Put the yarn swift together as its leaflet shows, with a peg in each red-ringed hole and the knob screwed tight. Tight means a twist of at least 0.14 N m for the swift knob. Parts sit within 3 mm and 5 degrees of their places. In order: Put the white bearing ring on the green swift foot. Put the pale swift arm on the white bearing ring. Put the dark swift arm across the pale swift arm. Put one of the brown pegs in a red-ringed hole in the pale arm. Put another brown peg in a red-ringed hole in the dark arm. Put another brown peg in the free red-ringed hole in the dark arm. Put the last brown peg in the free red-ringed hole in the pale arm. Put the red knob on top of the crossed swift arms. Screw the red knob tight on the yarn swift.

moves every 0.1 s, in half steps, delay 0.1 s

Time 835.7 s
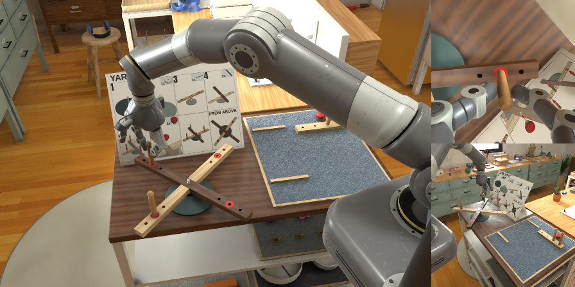C540 R442690476494600505427492568018t500479676i530595676m500521678r470602674e515580414

Ri500516490m500504500r500513491
Ri500516489r500511492
R500498500i500513491r500510492
R501488502i500509493
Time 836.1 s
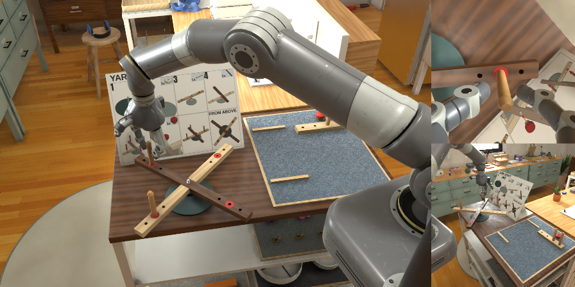C540 R442690476494600505427492568031t500472676i530619662m500526678r470620661e515580414

R500476504
R500458504i500502498r500502498
R506446504i500502498
R531454505
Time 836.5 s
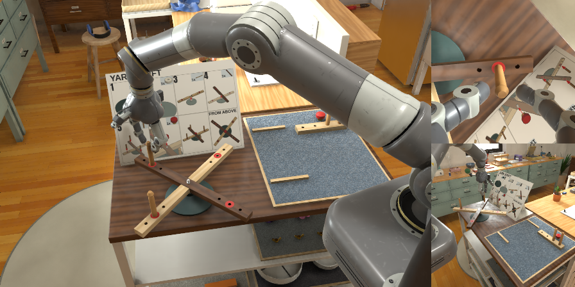C540 R442683477493600506427491567032t500471676i530623659m500526678r470623658e516577414

R561468511i500503497r500503497
R588484518r500503497
R607494524
R616502525i500504496
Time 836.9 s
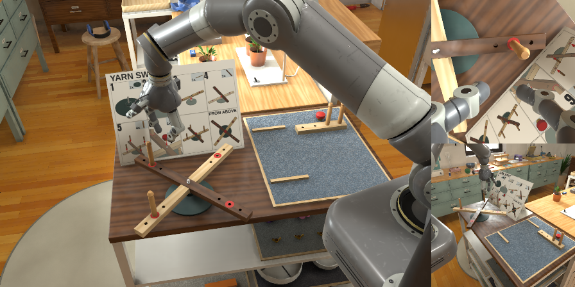C540 R457677480493600506427491567032t500471676i530622659m500526678r470622659e523565413

R620504525
R619504523
R618504524r500504496
R620506529
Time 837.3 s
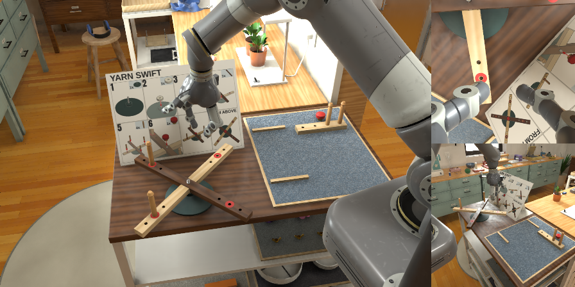C540 R484678485493600506427491567032t500471676i530622659m500526678r470622659e536554416

R620506534
R619508536
R616508538
R613508541e541496525
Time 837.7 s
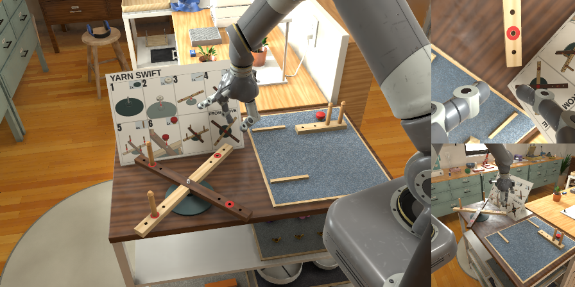C540 R511680493493600506427491567032t500471676i530622659m500526678r470622659e548548421

R611506547499502498500
R610506549
R611506551499500498500
R607506553
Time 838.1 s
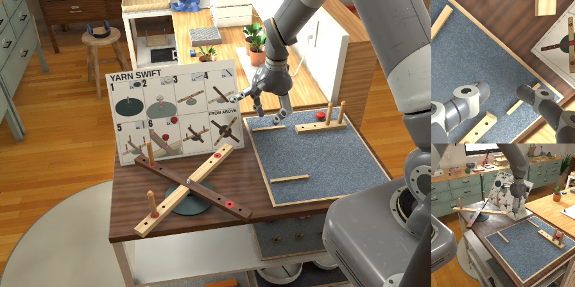C540 R535681503494600505427492568032t500471676i530622659m500526678r470622659e558547427

R605506557
R605506558
R605506563
R605508563
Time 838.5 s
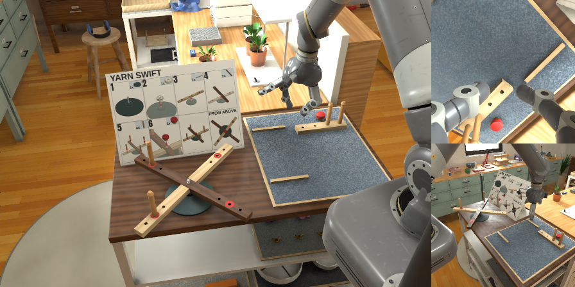C540 R559683516494600505427493568032t500471676i530622659m500526678r470622659e570550436

R604510561
R597510555
R585506548
R561502535
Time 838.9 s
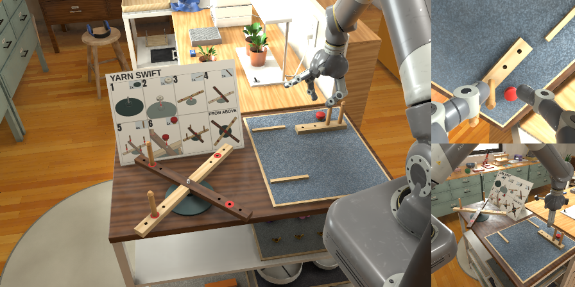C540 R582685529494600504427493568032t500471676i530622659m500526678r470622659e581557445

R537500522
R516500510
hold
hold
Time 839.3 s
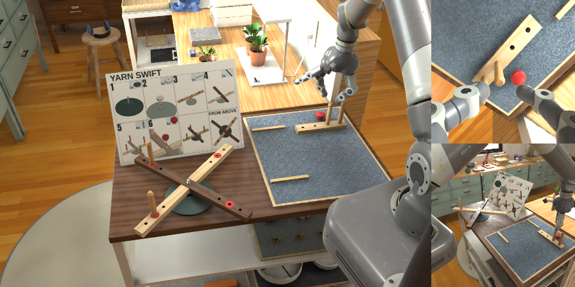C540 R589685533494600505427493568032t500471676i530622659m500526678r470622659e586561448

R499500498
R500502500
R502512499
R504526498
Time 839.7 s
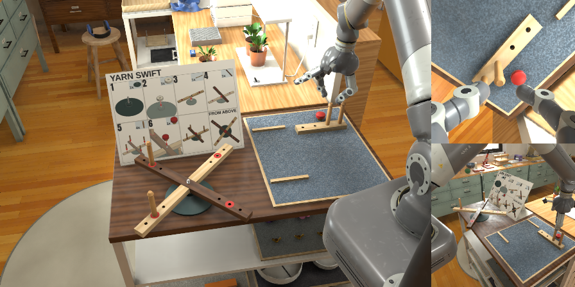C540 R589685533494600505427492568032t500471676i530622659m500526678r470622659e586561448

R503548496e494524516
R499560498
R498550501
R503532501500500500500
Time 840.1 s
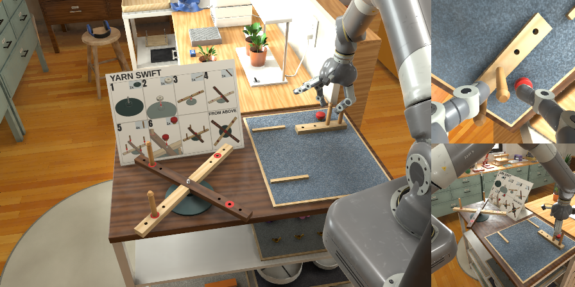C540 R589696533494600504427493568032t500471676i530622659m500526678r470622659e585566451

R504514498
hold
hold
hold
R500500500t500505500i500503498m500495500r500503498
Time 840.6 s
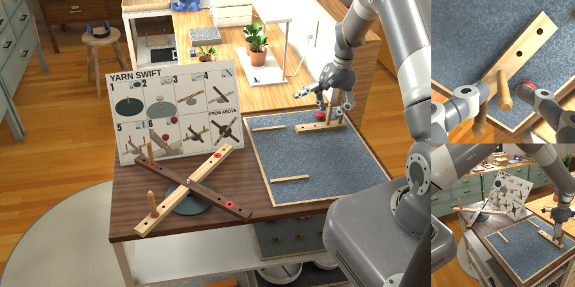C540 R590699533494600504427493568032t500471676i530622659m500526678r470622659e585568453

Rm500494500
Rt500505500m500494500
Rt500505500m500494500
Rt500505500m500494500
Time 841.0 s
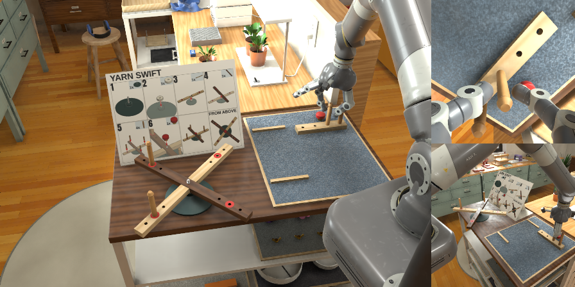C540 R589699533494600505427493568021t500476676i530624657m500520678r470624657e585568453

Rt500505500m500494500
Rt500505500m500494500
Rt500501499m500498499
Rt500504498i500498502m500492496r500498502
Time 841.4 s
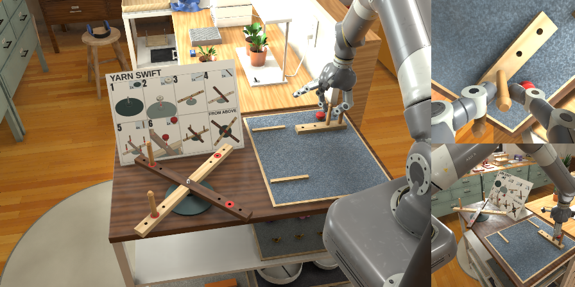C540 R589699533494600505427493568012t500481676i530625657m500516679r470625657e585568453

Rt500508496i500493506m500486493r500493506
R500498500t500512495i500493506m500482492r500493506
R500486500i500492506m500483493r500492506
R500472500t500511496i500492506r500492506
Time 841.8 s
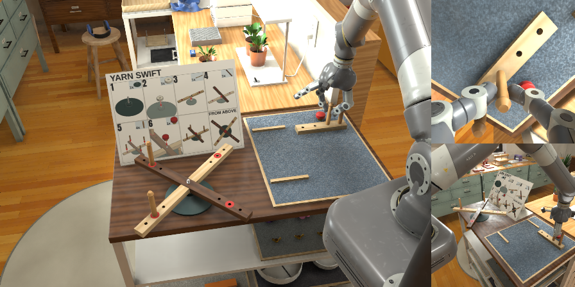C540 R590698533494600504427493568009t500481675i530618662m500514678r470618662e585568453

R501454497i500492506r500492506
R501444497i500492505r500492505
R500448500i500492505r500492505
R498464501i500492505r500492505
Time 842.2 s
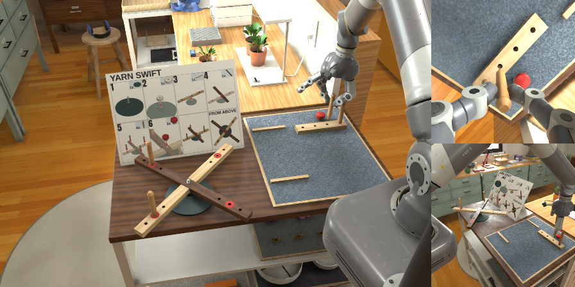C540 R590688533494600505427493568009t500482675i530608669m500514678r470608669e585563449

R498482501i500492505r500492505
Ri500493504r500493504
hold
hold
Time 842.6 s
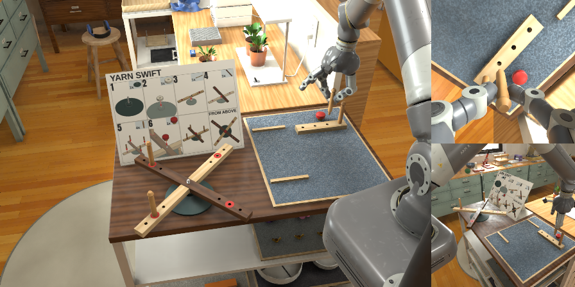C540 R589684533494600505427493568009t500482675i530599675m500514678r470599675e585561448

R492498488
R481494474
R460490453
R439490432
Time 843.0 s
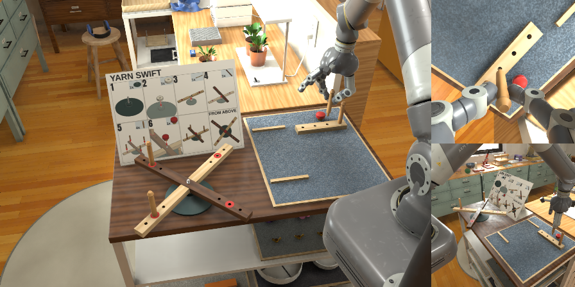C540 R587684529494600505427493568009t500482675i530598675m500514678r470598675e584558446

R425492418
R422494411
R420496407497500499500
R420496407
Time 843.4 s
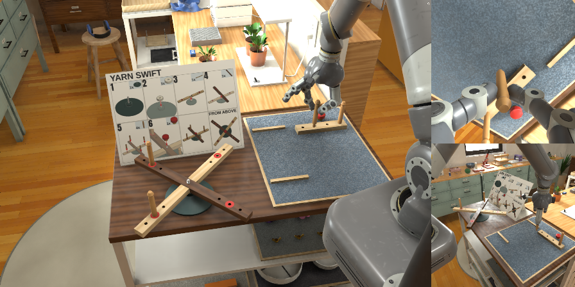C540 R570682510494600505427493568009t500482675i530598675m500514678r470598675e577548435

R420496407
R421496409
R419496410e460474448
R418498411
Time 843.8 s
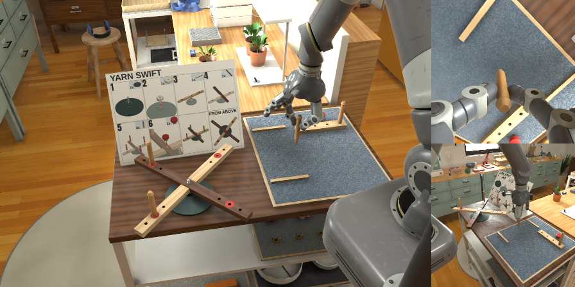C540 R552681490495600505427493568009t500482675i530598675m500514678r470598675e570540423

R418498411
R420496412
R419494410
R418492411
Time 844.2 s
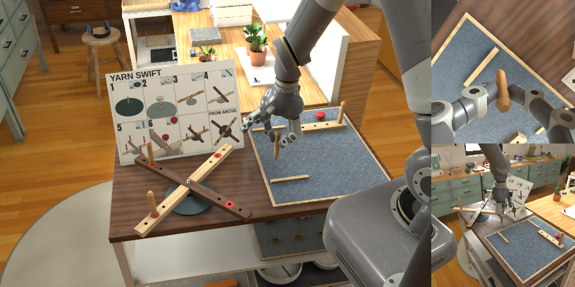C540 R534681470495600504427493568009t500482675i530598675m500514678r470598675e562535411

R418492411497500499500
R418492411
R420496412
R424500414
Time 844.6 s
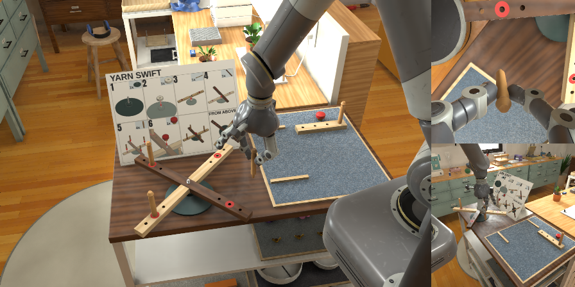C540 R515679449495600504427494568009t500482675i530598675m500514678r470598675e556532400

R430508423
R443516436
R465522464
R487524486
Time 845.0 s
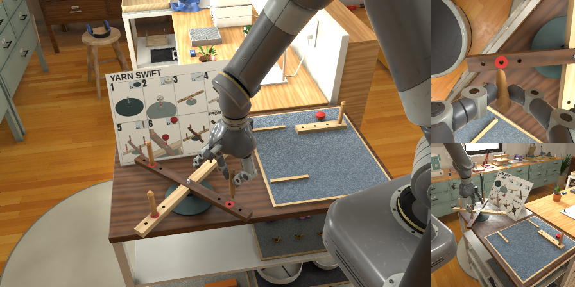C540 R501681434496600504427494568009t500482675i530598675m500514678r470598675e550533392

R498514496
R500504500
hold
hold
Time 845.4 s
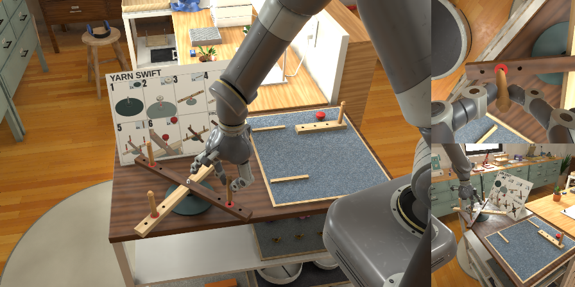C540 R500684433495600503427494568009t500482675i530598675m500514678r470598675e547535393

R500502504
R501506506
R500510504
R501512502
